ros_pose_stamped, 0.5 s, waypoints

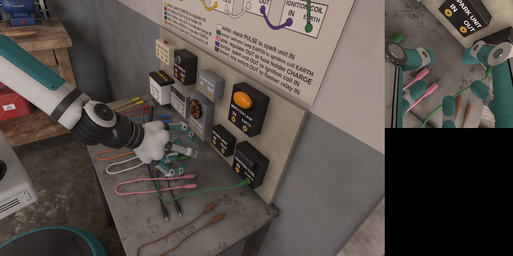R 484 -348 117, 76 -23 -60, -35 -93 -9, 60, tips 0 -38 146, 36 -12 146, 22 31 146, -23 31 146, -36 -12 146. Base. Camera 145 -693 553, 59 55 -59, 71 -70 5
pose: {position: {x: 0.4841, y: -0.3476, z: 0.1167}, orientation: {x: 0.877, y: -0.180, z: 0.444, w: 0.042}}
gripper: {position: 0.0602}
thumb: {thumb_x: 0.0000, thumb_y: -0.0382, thumb_z: 0.1462}
index: {index_x: 0.0358, index_y: -0.0119, index_z: 0.1463}
middle: {middle_x: 0.0219, middle_y: 0.0309, middle_z: 0.1461}
ring: {ring_x: -0.0226, ring_y: 0.0308, ring_z: 0.1461}
little: {little_x: -0.0356, little_y: -0.0116, little_z: 0.1462}
base: {forward: 0.0000, left: 0.0000, turn_left: 0.000}

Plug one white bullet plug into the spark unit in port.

pose: {position: {x: 0.4916, y: -0.3063, z: 0.1041}, orientation: {x: 0.803, y: -0.421, z: 0.417, w: -0.071}}
gripper: {position: 0.0604}
thumb: {thumb_x: 0.0000, thumb_y: -0.0383, thumb_z: 0.1462}
index: {index_x: 0.0359, index_y: -0.0120, index_z: 0.1462}
middle: {middle_x: 0.0219, middle_y: 0.0310, middle_z: 0.1461}
ring: {ring_x: -0.0226, ring_y: 0.0310, ring_z: 0.1461}
little: {little_x: -0.0358, little_y: -0.0115, little_z: 0.1462}
